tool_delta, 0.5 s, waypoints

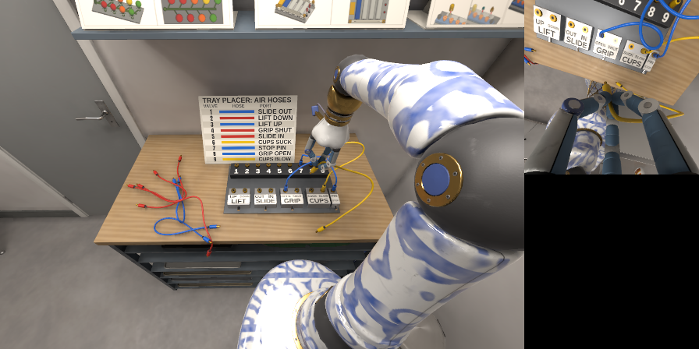R 166 444 418, -6 100 1, 98 6 -20, 3, tips 0 -9 147, 7 4 146, -9 7 148. Base. Head 0 50. Camera 734, 0 77 64, 100 0 0

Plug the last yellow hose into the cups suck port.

R529520584468495499497t500505498i500500500m506490495 B500500500 E499500
